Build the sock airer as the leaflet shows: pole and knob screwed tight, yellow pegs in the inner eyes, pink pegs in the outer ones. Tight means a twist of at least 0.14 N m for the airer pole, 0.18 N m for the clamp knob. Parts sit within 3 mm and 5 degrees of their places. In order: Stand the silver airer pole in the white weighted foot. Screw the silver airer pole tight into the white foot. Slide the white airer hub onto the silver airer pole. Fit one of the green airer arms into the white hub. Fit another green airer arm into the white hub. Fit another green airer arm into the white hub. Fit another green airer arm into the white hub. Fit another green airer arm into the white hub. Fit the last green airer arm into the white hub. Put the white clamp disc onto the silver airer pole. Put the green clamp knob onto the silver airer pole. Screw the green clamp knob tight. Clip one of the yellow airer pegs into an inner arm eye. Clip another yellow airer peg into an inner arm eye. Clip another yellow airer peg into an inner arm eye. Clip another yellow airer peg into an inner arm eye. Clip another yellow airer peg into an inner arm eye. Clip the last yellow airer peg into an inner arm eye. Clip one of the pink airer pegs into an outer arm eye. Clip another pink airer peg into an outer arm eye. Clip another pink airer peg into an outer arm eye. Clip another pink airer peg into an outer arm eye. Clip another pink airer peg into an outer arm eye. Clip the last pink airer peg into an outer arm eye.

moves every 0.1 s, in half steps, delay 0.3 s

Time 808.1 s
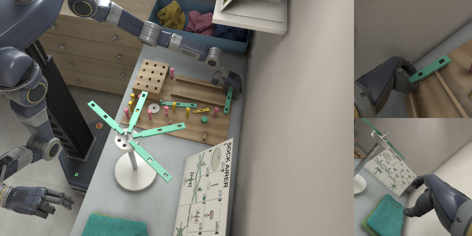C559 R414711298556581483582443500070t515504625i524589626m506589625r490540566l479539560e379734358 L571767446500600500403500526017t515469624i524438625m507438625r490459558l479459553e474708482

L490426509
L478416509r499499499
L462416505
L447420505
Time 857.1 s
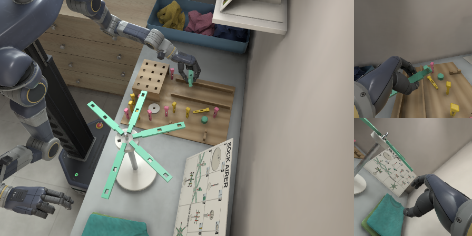C559 R414711298556581483582443500070t515504625i524589626m506589625r490540566l479539560e378734358 L521737444527587459404527495017t515471624i523440625m506439625r489458556l478458551e426724514

Le481522464
Le473534443
Le470534434
Le474528431
L500502500e476524432
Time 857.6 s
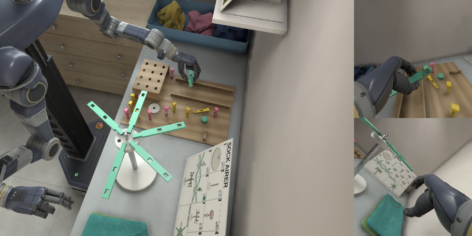C559 R414711298556581483582443500070t515504625i524589626m506589625r490540566l479539560e378734358 L521737444527587459404527495017t515471624i523440625m506439625r489458556l478458551e424726510

Le481520435
Le483514442
hold
hold
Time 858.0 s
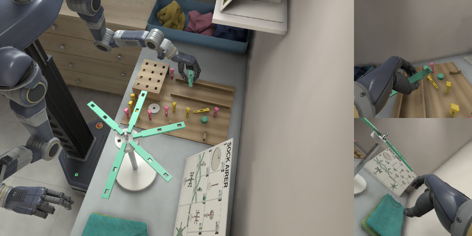C559 R414711298556581483582443500070t515504625i524589626m506589625r490540566l479539560e379734358 L521737444527587459404527495017t515471624i523440625m506439625r489458556l478458551e418733496

hold
L494492500490494495500e464510421
L489482497478488488500
L486476494473486485500e441488332
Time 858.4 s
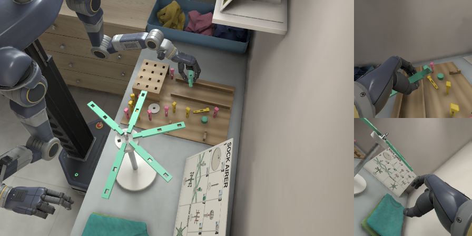C559 R414711298556581483582443500070t515504625i524589626m506589625r490540566l479539560e379734358 L521737444527587459404527495017t515471624i523440625m506439625r489458556l478458551e416735488

L488472493473486485500
L488474493473486487500
L488476493471486488500
L487476491469486488500
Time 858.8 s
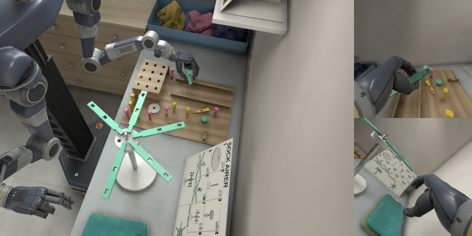C559 R414711298556581483582443500070t515504625i524589626m506589625r490540566l479539560e378734358 L519733443536579450407532484017t515471624i523440625m506439625r489458556l478458551e406734463

L486476489470488490500
L485480490469490494500
L483482490468492497500e474476468
L482484489465494500500t501478493i498513495m500510496r500499500
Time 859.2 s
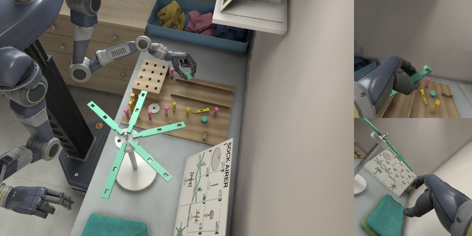C559 R414711298556581483582443500070t515504625i524589626m506589625r490540566l479539560e378734358 L517726441549563439413536467017t515471624i523440625m506439625r489458556l478458551e398729448

L482486487466498504500
L482488487466500506500
L482488489466500506500
L482488489466500506500
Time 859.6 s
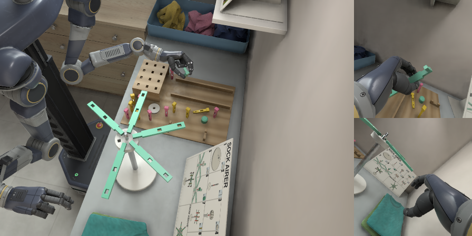C559 R414711298556581483582443500070t515504625i524589626m506589625r490540566l479539560e378734358 L514721438555545429416528453017t515471624i523440625m506439625r490457556l478458551e392724441

L482488489464500506500
L482490489464500506500e485478477
L482490487466500506500
L482490487466500506500
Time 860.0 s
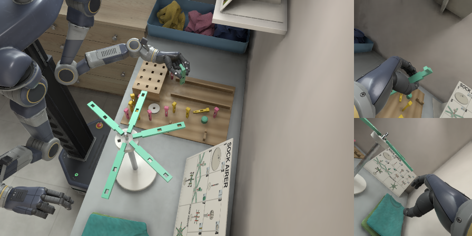C559 R414711298556581483582443500070t515504625i524589626m506589625r490540566l479539560e378734358 L510717435554528420416512448017t514471624i523440625m507439625r490457556l478458551e388720437

L482490487466500506500t504477493i498512496e486470475
L482492487466500506500e493460460
L482492487466500506500
L478492483466502506500e485468477
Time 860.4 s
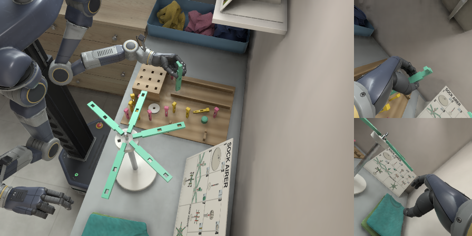C559 R414711298556581483582443500070t515504625i524589626m506589625r490540566l479539560e378734358 L506713431553508416416494447017t514471624i523440625m507439625r490457556l478458551e384715433

L474494483467504508500e486462473
L468500482467506510500e490456467
L459504481470512511500e491454469
L448510480472518512500e495452470
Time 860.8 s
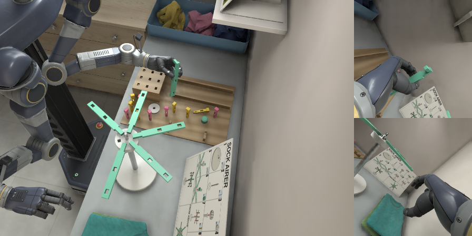C559 R414711298556581483582443500070t515504625i524589626m506589625r490540566l479539560e379734358 L502710428553488416416476451017t515471624i524440625m507439625r490457556l478458551e382707426

L442516479474520512500e495458476
L438518479476522511500e495468483
L436520479479524512500e497476488
L435522477481526512500e498482492
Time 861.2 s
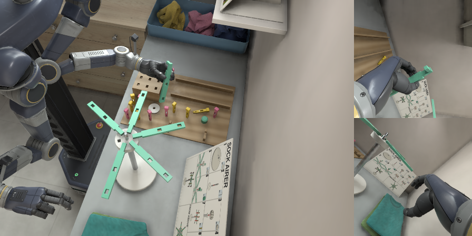C559 R414711298556581483582443500070t515504625i524589626m506589625r490540566l479539560e379733358 L493709423548473416416459465017t515471624i524440626m507439625r490457556l478458551e380697419

L435522477481526512500e496486495
L454516484484518509500e499492496
L481510493
L498506499500504500500
